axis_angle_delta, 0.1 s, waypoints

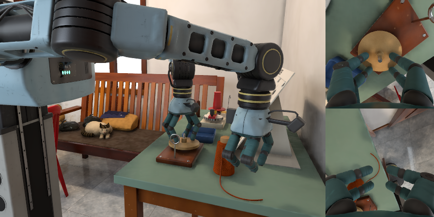R 597 -125 76, 0 0 -100, -46 -89 0, 23, tips 19 -20 109, 19 20 109, -19 19 109, -19 -20 109. L 415 133 47, 0 0 -100, -80 -61 0, 42, tips 19 27 130, 19 -31 131, -19 -25 131, -19 29 130. Base. Camera 533 -606 304, -23 95 -21, 97 24 0

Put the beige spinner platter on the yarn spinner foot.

right position: -0.1 -0.1 0.0; rotation: -0.13 -0.35 -0.93 0.6; gripper: 2.3; thumb: 0.0 0.0 0.0; index: 0.0 0.0 0.0; middle: 0.0 0.0 0.0; ring: 0.0 0.0 0.0
left position: 0.0 0.0 0.1; rotation: -0.42 -0.25 -0.87 0.2; gripper: 3.9; thumb: 0.0 -0.1 0.0; index: 0.0 0.3 0.0; middle: 0.0 0.1 0.0; ring: 0.0 -0.3 0.0
base: 0.0 -0.1 0.0
